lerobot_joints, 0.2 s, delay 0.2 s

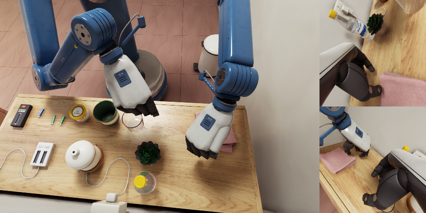R joints 25 32 -15 127 25 -102 55, 681 -259 167, 8 25 -97, 94 -35 -1, 38, tips 21 26 176, 22 107 178, 9 62 106, -14 57 94, -30 56 85. L joints 77 -1 -87 47 91 -48 -52, 901 -195 62, 30 8 -95, -3 100 8, 29, tips 21 -31 177, 22 -101 178, 9 -62 106, -14 -57 94, -30 -56 85. Torso joints 376. Camera 916 -390 671, -36 25 -90, 65 76 -4
{"right_j1.pos": 24.6, "right_j2.pos": 31.7, "right_j3.pos": -14.6, "right_j4.pos": 126.8, "right_j5.pos": 25.2, "right_j6.pos": -101.5, "right_j7.pos": 54.8, "right_grip.pos": 28, "right_thumb_x.pos": 21.2, "right_thumb_y.pos": 25.7, "right_thumb_z.pos": 176.4, "right_index_x.pos": 21.6, "right_index_y.pos": 107.5, "right_index_z.pos": 178.2, "right_middle_x.pos": 8.9, "right_middle_y.pos": 62.0, "right_middle_z.pos": 105.6, "right_ring_x.pos": -13.9, "right_ring_y.pos": 57.0, "right_ring_z.pos": 94.3, "right_little_x.pos": -30.0, "right_little_y.pos": 55.9, "right_little_z.pos": 84.7, "left_j1.pos": 77.2, "left_j2.pos": -1.1, "left_j3.pos": -87.0, "left_j4.pos": 46.9, "left_j5.pos": 90.7, "left_j6.pos": -48.5, "left_j7.pos": -52.0, "left_grip.pos": 21, "left_thumb_x.pos": 21.1, "left_thumb_y.pos": -31.5, "left_thumb_z.pos": 176.8, "left_index_x.pos": 21.6, "left_index_y.pos": -101.2, "left_index_z.pos": 177.9, "left_middle_x.pos": 9.3, "left_middle_y.pos": -62.0, "left_middle_z.pos": 105.6, "left_ring_x.pos": -13.8, "left_ring_y.pos": -57.5, "left_ring_z.pos": 94.1, "left_little_x.pos": -30.2, "left_little_y.pos": -55.6, "left_little_z.pos": 84.7, "t1.pos": 375.6}

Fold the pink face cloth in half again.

{"right_j1.pos": 24.5, "right_j2.pos": 31.8, "right_j3.pos": -14.5, "right_j4.pos": 126.7, "right_j5.pos": 25.2, "right_j6.pos": -101.4, "right_j7.pos": 54.8, "right_grip.pos": 28, "right_thumb_x.pos": 20.9, "right_thumb_y.pos": 25.5, "right_thumb_z.pos": 176.4, "right_index_x.pos": 21.6, "right_index_y.pos": 107.5, "right_index_z.pos": 178.2, "right_middle_x.pos": 8.8, "right_middle_y.pos": 61.3, "right_middle_z.pos": 105.2, "right_ring_x.pos": -14.0, "right_ring_y.pos": 57.1, "right_ring_z.pos": 93.6, "right_little_x.pos": -30.4, "right_little_y.pos": 56.0, "right_little_z.pos": 84.0, "left_j1.pos": 71.4, "left_j2.pos": 6.1, "left_j3.pos": -79.6, "left_j4.pos": 55.0, "left_j5.pos": 96.6, "left_j6.pos": -45.0, "left_j7.pos": -70.8, "left_grip.pos": 23, "left_thumb_x.pos": 21.1, "left_thumb_y.pos": -29.5, "left_thumb_z.pos": 176.8, "left_index_x.pos": 20.8, "left_index_y.pos": -103.1, "left_index_z.pos": 177.9, "left_middle_x.pos": 8.8, "left_middle_y.pos": -61.3, "left_middle_z.pos": 105.1, "left_ring_x.pos": -13.9, "left_ring_y.pos": -57.6, "left_ring_z.pos": 93.9, "left_little_x.pos": -29.8, "left_little_y.pos": -55.6, "left_little_z.pos": 84.3, "t1.pos": 375.5}
